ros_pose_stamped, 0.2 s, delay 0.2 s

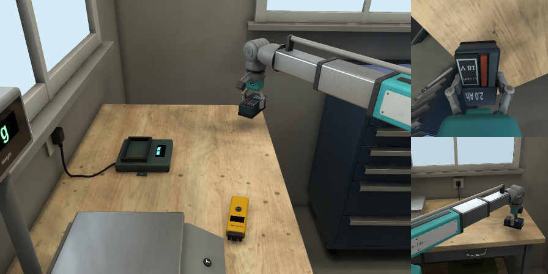R 512 -613 91, 0 0 -100, 83 -56 0, 55. Camera 689 529 629, -1 -86 -51, -100 0 1
pose: {position: {x: 0.5125, y: -0.6126, z: 0.0911}, orientation: {x: -0.882, y: -0.471, z: 0.000, w: 0.003}}
gripper: {position: 0.0548}

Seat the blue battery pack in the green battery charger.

pose: {position: {x: 0.5228, y: -0.6101, z: 0.0909}, orientation: {x: -0.896, y: -0.445, z: -0.002, w: -0.001}}
gripper: {position: 0.0452}
